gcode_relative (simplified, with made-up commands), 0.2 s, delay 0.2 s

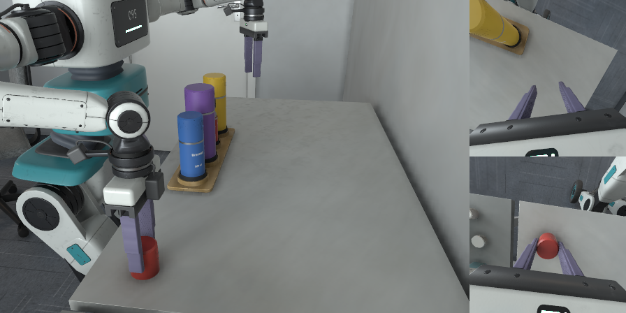R 299 -424 37, 0 0 -100, -1 100 0, 51. L 390 401 168, 0 0 -100, -50 86 0, 59. Base. Camera 552 -970 501, -15 89 -43, 99 16 0

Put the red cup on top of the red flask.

T1 G91 G1 X-0.5 Y3.0 Z20.5 A0.0 B0.0 C0.2 S41.3
